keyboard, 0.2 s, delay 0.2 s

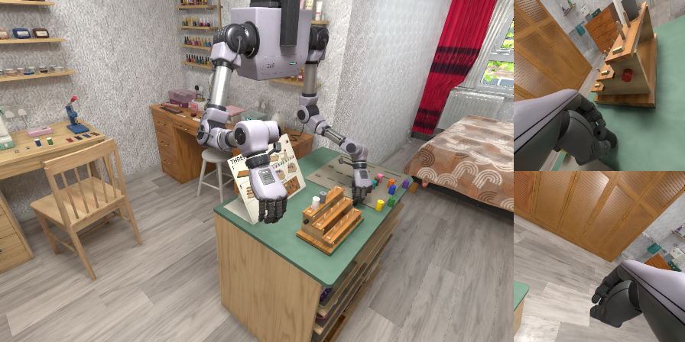R 51 452 559, 0 100 0, 49 0 -87, 3, tips 15 37 125, 21 56 125, 5 55 125, -12 57 122, -30 57 109. L 480 722 1030, 0 100 0, -4 0 100, 23, tips 15 -28 124, 22 -66 125, 5 -66 125, -11 -40 62, -27 -38 56. Base. Camera 1510, 1 49 87, 100 -2 0

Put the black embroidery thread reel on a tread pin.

L> r19 x15 thumb 0 -3 0 index 0 1 0 middle 0 2 0 ring 0 -1 -1 little 0 -1 -2
